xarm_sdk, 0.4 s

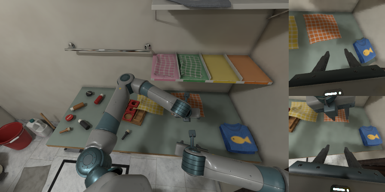R 479 55 159, 57 27 -78, 50 -86 7, 64. L 640 151 157, 61 -2 -79, 46 -80 37, 64. Base. Camera 112 -37 834, 45 55 -71, 76 -65 -3
right.set_servo_cartesian([479.2, 54.7, 158.7, 175.0, -38.9, 33.3])
right.set_gripper_position(424)
left.set_servo_cartesian([640.4, 151.2, 156.6, 154.8, -28.7, 42.7])
left.set_gripper_position(426)
base.move(0.0, 0.0, 0.0)

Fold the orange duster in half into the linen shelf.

right.set_servo_cartesian([479.5, 55.5, 113.6, 175.1, -38.8, 33.3])
right.set_gripper_position(425)
left.set_servo_cartesian([641.1, 150.9, 111.5, 154.9, -28.8, 42.7])
base.move(0.0, -0.1, 0.0)
